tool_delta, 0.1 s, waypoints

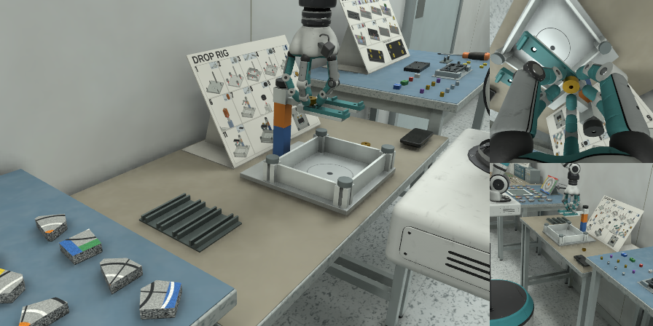R 144 266 917, 0 100 0, -67 0 74, 35, tips 0 -25 147, 24 -8 147, 15 21 147, -15 21 147, -24 -8 146. Base. Camera 471, 0 42 91, 100 0 0

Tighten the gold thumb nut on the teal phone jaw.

R499501500500500470501t500500500i500500500m500500500r500500500l501500500 B500500500
